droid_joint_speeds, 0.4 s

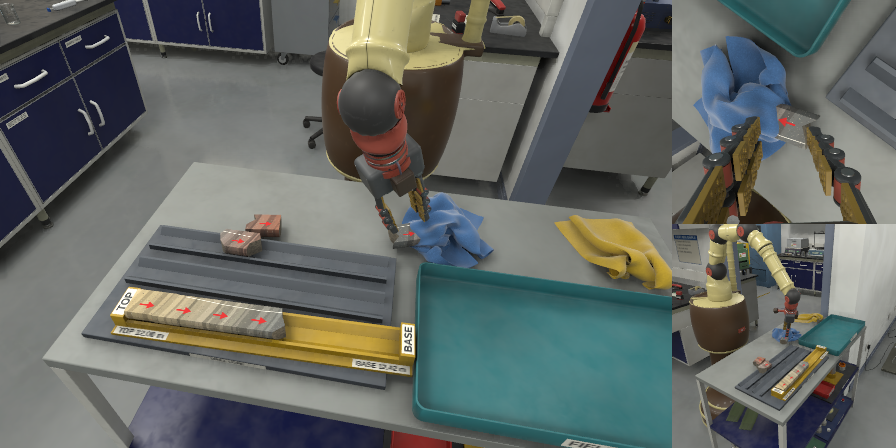R joints 2 18 56 69 18 58 -49, 527 57 96, -32 28 -91, 49 -77 -41, 46. Torso joints 271. Base. Camera 1110 5 583, -74 -9 -67, -15 99 3

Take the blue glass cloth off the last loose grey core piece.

[-0.46, -0.60, 0.21, 0.55, -0.43, -0.83, 0.90, 0.65, 0.000, 0.000, 0.000, 0.000]
